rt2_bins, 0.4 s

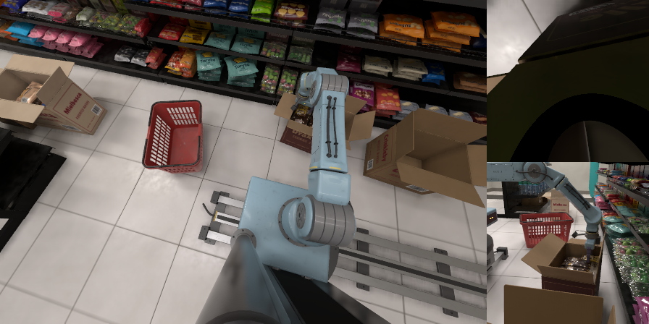R 727 49 217, 0 0 -100, -17 -98 0, 72. Base. Camera -6 199 1021, 35 9 -93, 25 -97 0

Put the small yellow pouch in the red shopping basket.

0 128 128 128 128 128 128 138 128 128 128
